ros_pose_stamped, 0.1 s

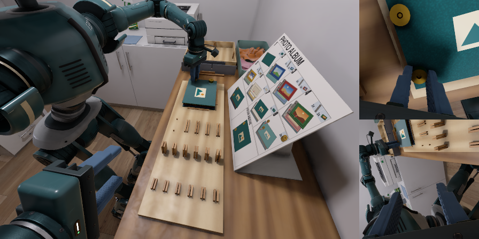R 333 -277 1064, 0 89 -47, 0 -47 -89, 51. L 401 308 903, 0 0 -100, -47 -88 0, 21. Base. Camera 476 -388 1316, -15 69 -71, 98 20 -2
right_pose: {position: {x: 0.3328, y: -0.2768, z: 1.0642}, orientation: {x: -0.856, y: -0.001, z: 0.000, w: 0.517}}
right_gripper: {position: 0.0505}
left_pose: {position: {x: 0.4006, y: 0.3076, z: 0.9026}, orientation: {x: 0.970, y: -0.244, z: 0.002, w: 0.001}}
left_gripper: {position: 0.0211}
base: {forward: 0.0000, left: 0.0000, turn_left: 0.000}

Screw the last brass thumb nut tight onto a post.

right_pose: {position: {x: 0.3327, y: -0.2767, z: 1.0641}, orientation: {x: -0.856, y: -0.001, z: 0.000, w: 0.517}}
left_pose: {position: {x: 0.4006, y: 0.3077, z: 0.9021}, orientation: {x: 0.964, y: -0.267, z: 0.001, w: 0.001}}
left_gripper: {position: 0.0000}
base: {forward: 0.0001, left: -0.0001, turn_left: 0.000}
